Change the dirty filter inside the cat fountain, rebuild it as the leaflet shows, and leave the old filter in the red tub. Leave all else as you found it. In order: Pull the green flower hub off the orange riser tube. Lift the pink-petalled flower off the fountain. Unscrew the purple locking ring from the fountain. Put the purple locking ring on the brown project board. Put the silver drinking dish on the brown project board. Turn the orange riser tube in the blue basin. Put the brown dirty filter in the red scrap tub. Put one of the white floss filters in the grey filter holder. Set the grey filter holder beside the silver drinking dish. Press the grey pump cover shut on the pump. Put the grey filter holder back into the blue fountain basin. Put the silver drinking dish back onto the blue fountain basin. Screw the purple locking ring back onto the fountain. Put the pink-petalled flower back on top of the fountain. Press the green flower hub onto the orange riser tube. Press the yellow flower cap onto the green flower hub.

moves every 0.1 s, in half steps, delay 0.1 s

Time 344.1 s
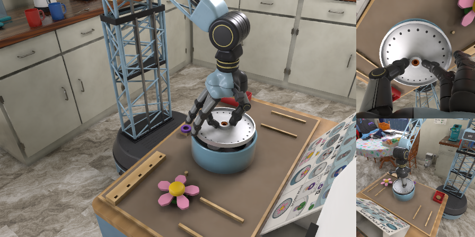C535 R529632431500600500402500482030t500472676i530600674m500525678r470604673e452500491

R502508502
R500508502
R500506500
R500506500
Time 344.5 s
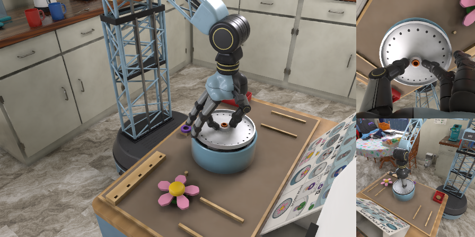C535 R529634431500600500402500482030t500472676i530600674m500525678r470604673e453501491

R500504500
R500504500
R500506500
R500506500
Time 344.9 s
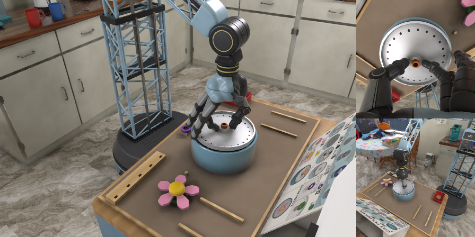C535 R529635431500600500402500482030t500472676i530600674m500525678r470604673e453502491

R500506500
R500504500
R500504502
R500504500
